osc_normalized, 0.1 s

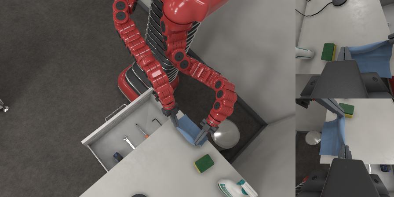R 364 523 271, 4 64 -76, 100 -5 0, 2. L 345 663 276, 67 19 -72, 2 -97 -23, 2. Camera 739 561 1395, -29 -21 -93, -75 66 9

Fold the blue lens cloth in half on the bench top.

[0.062, -0.004, -0.007, 0.025, -0.003, -0.006, 1.00, 0.061, 0.005, -0.002, -0.026, 0.004, -0.001, 1.00]
